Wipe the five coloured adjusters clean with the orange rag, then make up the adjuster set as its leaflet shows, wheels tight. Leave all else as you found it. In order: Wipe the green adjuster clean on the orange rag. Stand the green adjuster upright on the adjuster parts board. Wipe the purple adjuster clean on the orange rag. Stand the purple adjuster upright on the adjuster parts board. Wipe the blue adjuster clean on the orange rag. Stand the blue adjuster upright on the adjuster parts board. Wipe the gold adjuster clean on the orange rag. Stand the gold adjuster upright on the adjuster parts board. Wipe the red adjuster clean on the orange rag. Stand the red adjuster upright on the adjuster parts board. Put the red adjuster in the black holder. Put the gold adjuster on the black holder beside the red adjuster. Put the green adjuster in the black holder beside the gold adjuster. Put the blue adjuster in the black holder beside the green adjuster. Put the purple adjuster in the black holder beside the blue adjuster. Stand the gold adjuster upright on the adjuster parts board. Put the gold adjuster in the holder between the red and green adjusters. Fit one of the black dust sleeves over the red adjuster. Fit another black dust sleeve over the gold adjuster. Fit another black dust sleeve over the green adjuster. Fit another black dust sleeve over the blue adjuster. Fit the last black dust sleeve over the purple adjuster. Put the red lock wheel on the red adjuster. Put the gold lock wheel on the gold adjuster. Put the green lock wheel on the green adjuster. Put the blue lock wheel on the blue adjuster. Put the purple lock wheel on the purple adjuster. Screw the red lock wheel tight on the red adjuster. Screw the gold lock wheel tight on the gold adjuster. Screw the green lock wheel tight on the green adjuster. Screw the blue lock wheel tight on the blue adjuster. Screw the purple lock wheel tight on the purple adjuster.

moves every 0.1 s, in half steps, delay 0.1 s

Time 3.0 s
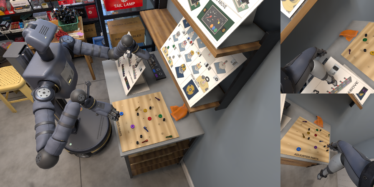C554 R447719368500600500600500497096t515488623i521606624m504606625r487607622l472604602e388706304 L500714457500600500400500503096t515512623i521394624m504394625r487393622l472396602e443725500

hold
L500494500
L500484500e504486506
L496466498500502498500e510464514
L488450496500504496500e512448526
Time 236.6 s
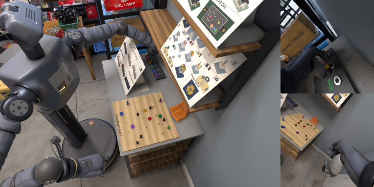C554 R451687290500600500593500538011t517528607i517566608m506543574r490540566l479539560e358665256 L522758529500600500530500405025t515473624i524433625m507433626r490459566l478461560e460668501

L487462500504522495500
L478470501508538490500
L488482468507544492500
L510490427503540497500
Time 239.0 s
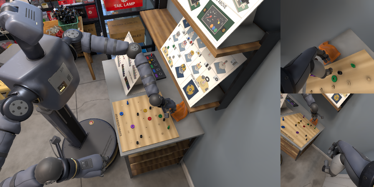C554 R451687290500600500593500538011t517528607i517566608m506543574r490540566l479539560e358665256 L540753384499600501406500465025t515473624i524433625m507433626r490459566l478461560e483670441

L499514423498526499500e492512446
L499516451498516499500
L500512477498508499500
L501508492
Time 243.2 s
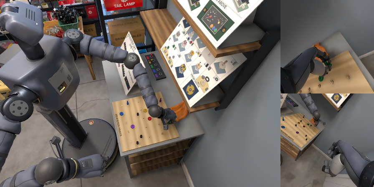C554 R451687290500600500593500538011t517528607i517566608m506543574r490540566l479539560e359665256 L539755378500600500410500456004t516463624i524443625m506446625r490458557l478459552e482673433

L491478601499456502500e511480564
L491490612501454503500i498506498r500499499l500499499
L491496618501452503500
L489502622499452502500
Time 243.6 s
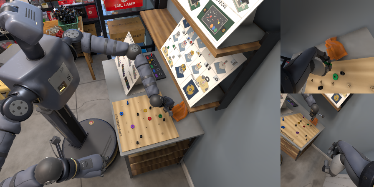C554 R451687290500600500593500538011t517528607i517566608m506543574r490540566l479539560e358665256 L537752401499600500429499430004t516463624i524442625m506446625r490457556l478458551e483671447

L489500622499452502500
L487500621501452503500e490494569
L488500619499454502500e489492566
L488500619499458502500e482494572
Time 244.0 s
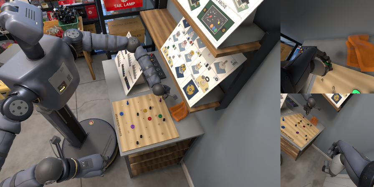C554 R451687290500600500593500538011t517528607i517566608m506543574r490540566l479539560e358665256 L535752426499600499457498410004t516463624i524442626m506446625r490457556l478458551e481670463

L487502621499462502500e477494575
L483504622500464500500e476492570
L480502623501466498500
L480500623501470498500
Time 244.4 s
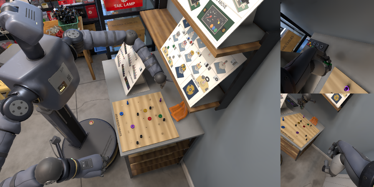C554 R451687290500600500593500538011t517528607i517566608m506543574r490540566l479539560e358665256 L532753452500600498483498401004t516463624i524442626m506446625r490457556l478458551e476669479

L480500623503474499500
L482502623503476499500
L480504623503476499500e462490556
L479504622503478499500e464486551
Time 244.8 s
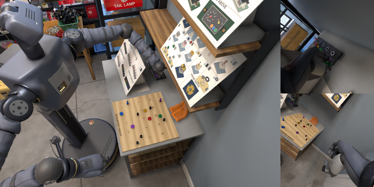C554 R451687290500600500593500538011t517528607i517566608m506543574r490540566l479539560e358665256 L528753479501600499502499400004t516463624i524442626m506446625r490457556l478458551e468667492

L480504618503480497500e464488546
L479508614501480496500e466494541
L488514608503478499500e479502522
L505518598500474504500
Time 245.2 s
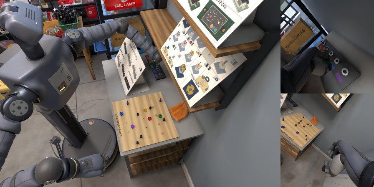C554 R451687290500600500593500538011t517528607i517566608m506543574r490540566l479539560e358665256 L524755503503600501518500402004t516463624i524442626m506446625r490457556l478458551e461666500

L513524575498476506500
L511526547499482504500
L504520525500490500500
L500512511
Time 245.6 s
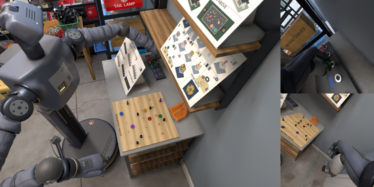C554 R451687290500600500593500538011t517528607i517566608m506543574r490540566l479539560e358665255 L526760515500600500531500405004t516463624i524442626m506446625r490457556l478458551e464670496

L499504504
Lt499490497
L500500500
hold
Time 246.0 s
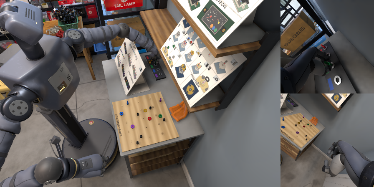C554 R451687290500600500593500538011t517528607i517566608m506543574r490540566l479539560e358665256 L525761515500600500531500405004t516463624i524442626m506446625r490457556l478458551e464671496

hold
L500506500506502502500
L501512498512504502500
L501516498510504502500
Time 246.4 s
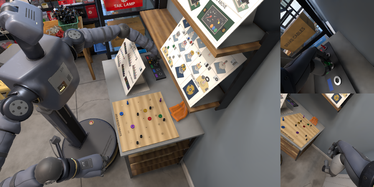C554 R451687290500600500593500538011t517528607i517566608m506543574r490540566l479539560e358665256 L526762516499600504530504405004t516463624i524442626m506446625r490457556l478458551e465672494

L498514499
L497510501502502501500
L499508502
hold
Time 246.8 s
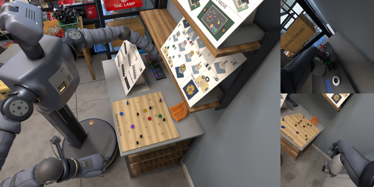C554 R451687290500600500593500538011t517528607i517566608m506543574r490540566l479539560e358665256 L525764516499600507528507404004t516463624i524442626m506446625r490457556l478458551e466674493

hold
hold
hold
Lt499493498i499505499m500503499
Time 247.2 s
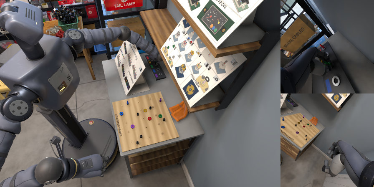C554 R451687290500600500593500538011t517528607i517566608m506543574r490540566l479539560e358665256 L525765516499600506528506404004t515463624i524442626m506446625r490457556l478458551e466674493

Lt500498499i500502499m500501499
Lt500501500i500499500m500499500
Lt500502500i500498500m500498500
Lt500503500i499497500m500496500
Lt500504500i500496500m500495500
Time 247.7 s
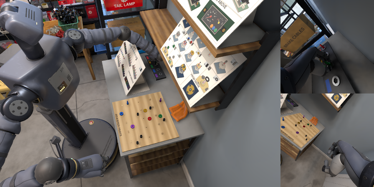C554 R451687290500600500593500538011t517528607i517566608m506543574r490540566l479539560e358665256 L525765516499600506528506404008t515466624i524440626m506445625r490457556l478458551e466674493

Lt500507500i500494499m500490500r500502504l500502504
Lt500505500r500501504l500501503
Li500497500r500502507l501502506
Ll501500503
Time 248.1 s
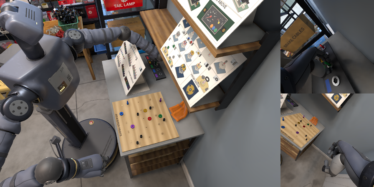C554 R451687290500600500593500538011t517528607i517566608m506543574r490540566l479539560e358665256 L526765516499600506528506404022t515472624i524434625m506435625r490459559l478460554e466674493

Lr500501505l500500503
Lr500500502l500500502
Lr500500502
hold
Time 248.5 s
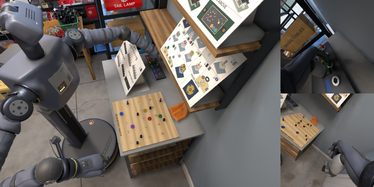C554 R451687290500600500593500538011t517528607i517566608m506543574r490540566l479539560e358665256 L525765516499600506528506404023t515472624i524434626m506434625r490460566l478460558e466674493

Lr500500501l501500501
Lt500501501i500499500m500499501
L500496500
L500490500t500501500l500501501
L500480500
L501470498
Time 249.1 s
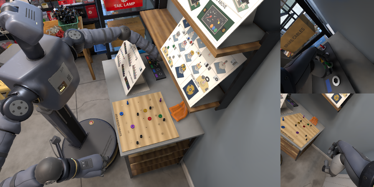C554 R451687290500600500593500538011t517528607i517566608m506543574r490540566l479539560e358665256 L525763516499600506528507404025t515473625i524433626m506433626r490460566l479461559e465673494

L500460496
L498458495501504498500
L491464501503518497500
L485474501504530495500e467464543
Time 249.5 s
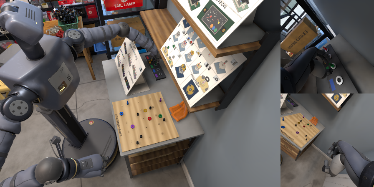C554 R451687290500600500593500538011t517528607i517566608m506543574r490540566l479539560e358665256 L525755515500600507526507404025t515473624i524433626m506433626r490460566l479461560e462668499

L491482473502534494500
L504488436500534496500
L519492402498532499500
L526492384497528503500
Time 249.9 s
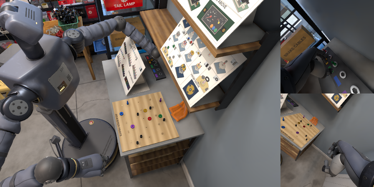C554 R450687290500600500593500538011t517528607i517566608m506543574r490540566l479539560e358665256 L525751507505600508501508400025t515473624i524433626m506433626r490460566l479461560e459664503

L530494372496526505500
L530496371496526505500e545506448
L530496366496526505500e548504439
L531496364496526505500e549508431
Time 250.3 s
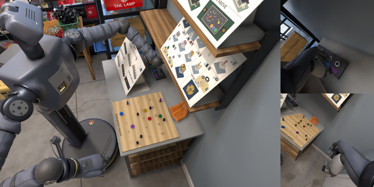C554 R451687290500600500593500538011t517528607i517566608m506543574r490540566l479539560e358665256 L531750479503600504481505402025t515473624i524433626m506433626r490460566l479461560e468665492

L529498364497528503500e546510427
L522498363497528503500
L504500374499530504500
L481504389499530502500
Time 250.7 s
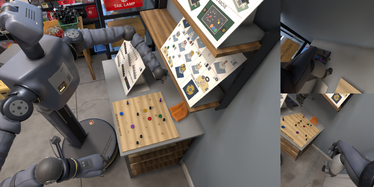C554 R451687290500600500593500538011t517528607i517566608m506543574r490540566l479539560e358665256 L536750450501600502462502408025t515473624i524433626m506433626r490460566l479461560e477667477

L450506411497532501500e509498482
L419506432497534501500e497498508
L393506450500536500500e489500524
L378506460500536500500e488500527
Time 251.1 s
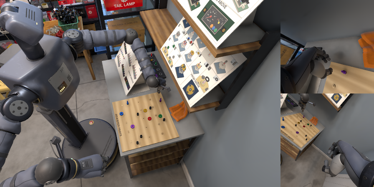C554 R451687290500600500593500538011t517528607i517566608m506543574r490540566l479539560e358665256 L523751432500600501440501420025t515473624i524433626m506433626r490460566l479461560e477668477

L375506465497536501500e487506523
L374504466497536501500e490510516
L375504469499536502500e493514506
L379506470499534502500e498518495
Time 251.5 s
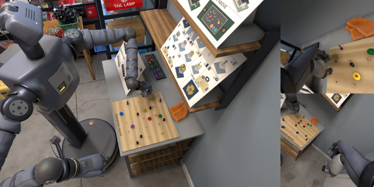C554 R451687290500600500593500538011t517528607i517566608m506543574r490540566l479539560e359665256 L497752424501600500421501439025t515473624i524433626m506433626r490460566l479461560e475669481

L388508474499532502500e500522487
L402512477499528502500e502526482
L429514485499522502500e500526483
L453516489499514502500e501520485
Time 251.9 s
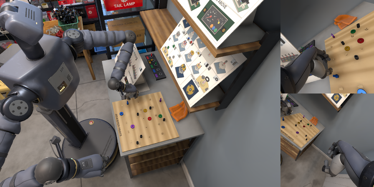C554 R451687290500600500593500538011t517528607i517566608m506543574r490540566l479539560e358665256 L474754419500600500409500458025t515473624i524433626m506433626r490460566l479461560e475675477

L476512495
L490508498500502500500
hold
hold
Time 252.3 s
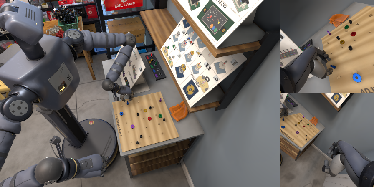C554 R451687290500600500593500538011t517528607i517566608m506543574r490540566l479539560e358665255 L470756418500600500408500462025t515473624i524433626m506433626r490460566l479461560e475677476

hold
L500508500500502500500
L497518501
L497532503500502500500
L497540503500504500500
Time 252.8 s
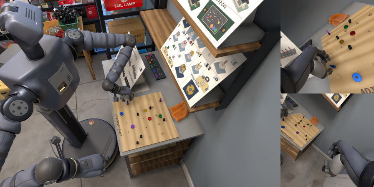C554 R451687290500600500593500538011t517528607i517566608m506543574r490540566l479539560e358665256 L469759418500600500407500463025t515473624i524433626m506433626r490460566l479461560e474679476

L497540501
L498536499
L500524500e489522502
L500512500e488518509
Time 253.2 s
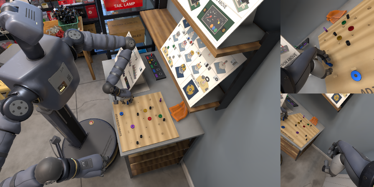C554 R451687290500600500593500538011t517528607i517566608m506543574r490540566l479539560e358665256 L469767418500600500407500464025t515473624i524433626m506433626r490460566l479461560e473683475

L500504500e493510506
L500502500
hold
hold
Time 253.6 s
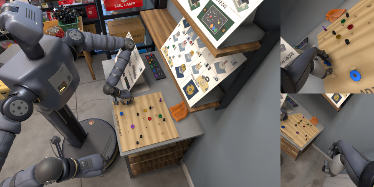C554 R451687290500600500593500538011t517528607i517566608m506543574r490540566l479539560e359665256 L469768418500600500407500464025t515473624i524433626m506433626r490460566l479461560e472684476

Lt500496500i500505500m500505500
Lt500495500i500506500m500506500
Li500506500m500506500
Lt500496500i500506499m500506499
Lt500496500i500506499m500506499
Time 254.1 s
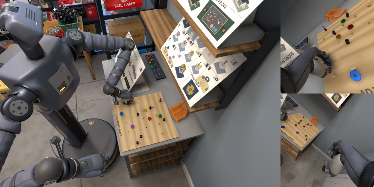C554 R451687290500600500593500538011t517528607i517566608m506543574r490540566l479539560e359665255 L469768418500600500407500464015t515469624i524439626m506439626r490460566l479461560e472684476

Li500505500m500506500
Lt500496500i499504500m500505500
Lt500499500i499500500m500500499
Lt500494498i499501499m500501498r500500499l500500499
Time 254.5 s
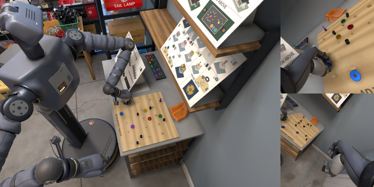C554 R451687290500600500593500538011t517528607i517566608m506543574r490540566l479539560e359665255 L469768418500600500407500464007t515467625i524444626m506445626r490460566l479461560e472684476

Lt501490497i499503499m500503498r500500497l501500497
Lt501489496i499505498m500504498
Lm500505498r500500497l501499497
Li499507498m499506498r500500497l501499497
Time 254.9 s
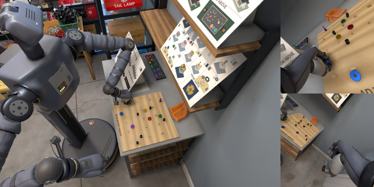C554 R451687290500600500593500538011t517528607i517566608m506543574r490540566l479539560e359665255 L469768418500600500407500464005t516464624i524443625m506444625r490460563l479461557e472684476

hold
Lt500491498r500500497l500500498
L500498500m500504498r500499497l500500498
L500496500
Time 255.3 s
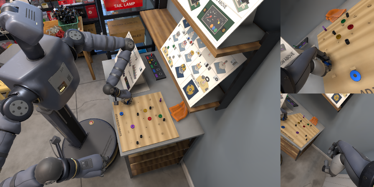C554 R451687290500600500593500538011t517528607i517566608m506543574r490540566l479539560e359665255 L469768418500600500407500464003t516464624i524444625m505446625r490460560l479460554e472684476

L502490501t500491497i498506498m500504498r500499498l500499498
L506474500
L515458501500498500500
L533446504502492501500m500505498r500499499l500499499
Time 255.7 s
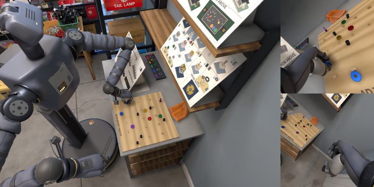C554 R451687290500600500593500538011t517528607i517566608m506543574r490540566l479539560e359665255 L470764418500600500407500464002t516463624i524445625m505446625r490459558l479459552e472682478

L554440505503486499500e510456512
L580450508503480499500e510456508
L603468510503476499500t499491497i499507497r499499499e509462503
L616486515503476499500
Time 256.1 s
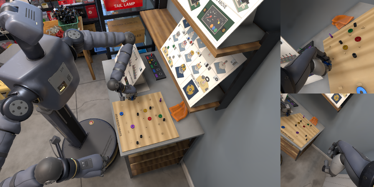C554 R451687290500600500593500538011t517528607i517566608m506543574r490540566l479539560e358665256 L483753420501600501411501454003t516463624i524444626m505447625r490458557l478459551e474673480

L623494518503476499500
L627496521501478498500
L626494523501478498500e512482485
L623494524501480498500
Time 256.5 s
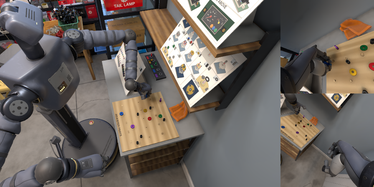C554 R451687290500600500593500538011t517528607i517566608m506543574r490540566l479539560e358665256 L510752424501600503421502439003t515463624i524445625m505446625r490458556l478459551e476670478

L618496526500480500500
L597498544500474500500
L572500565499468497500
L541500592499458497500e494496517
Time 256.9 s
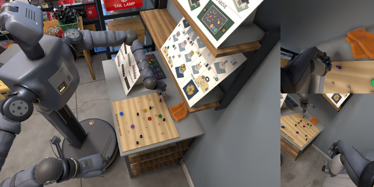C554 R451687290500600500593500538011t517528607i517566608m506543574r490540566l479539560e358665256 L533751431500600503433502426003t515463624i525445625m505446625r490458556l478459551e477670475

L514500612498450499500e485494535
L493500623498446499500e475496550
L480504629499446497500e471496555
L475504631499448497500e469494557
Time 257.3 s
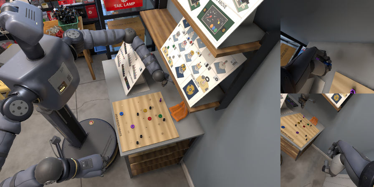C554 R451687290500600500593500538011t517528607i517566608m506543574r490540566l479539560e358665256 L535751455500600501464501407003t515463624i525445625m505446625r490458556l478459551e473669484

L471506630500452496500e464496557
L469510625500454496500e461498554
L470514621500456496500e467502543
L489522611500454500500e486508514
